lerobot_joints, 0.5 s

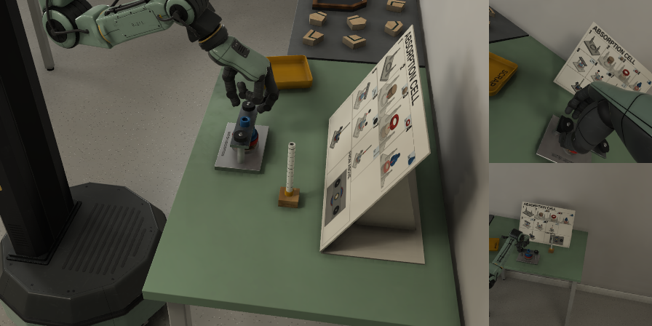R joints 16 3 112 7 -79 -11, 574 -98 95, 0 0 -100, 100 -8 0, 41, tips 19 26 149, 31 86 150, 8 86 149, -13 48 80. Torso joints 721. Camera 762 -1165 851, -14 74 -66, 98 18 -1
{"j1.pos": 16.3, "j2.pos": 3.4, "j3.pos": 112.2, "j4.pos": 7.2, "j5.pos": -79.5, "j6.pos": -10.9, "grip.pos": 35, "thumb_x.pos": 19.2, "thumb_y.pos": 26.5, "thumb_z.pos": 148.6, "index_x.pos": 31.0, "index_y.pos": 86.1, "index_z.pos": 149.9, "middle_x.pos": 7.9, "middle_y.pos": 86.1, "middle_z.pos": 149.3, "ring_x.pos": -13.3, "ring_y.pos": 48.4, "ring_z.pos": 79.7, "t1.pos": 721.3}

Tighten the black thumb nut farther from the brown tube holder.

{"j1.pos": 16.2, "j2.pos": 3.0, "j3.pos": 112.4, "j4.pos": 6.8, "j5.pos": -79.2, "j6.pos": -10.2, "grip.pos": 27, "thumb_x.pos": 19.2, "thumb_y.pos": 31.4, "thumb_z.pos": 148.6, "index_x.pos": 31.0, "index_y.pos": 79.9, "index_z.pos": 150.0, "middle_x.pos": 7.9, "middle_y.pos": 82.1, "middle_z.pos": 149.3, "ring_x.pos": -13.3, "ring_y.pos": 48.4, "ring_z.pos": 79.8, "t1.pos": 721.3}
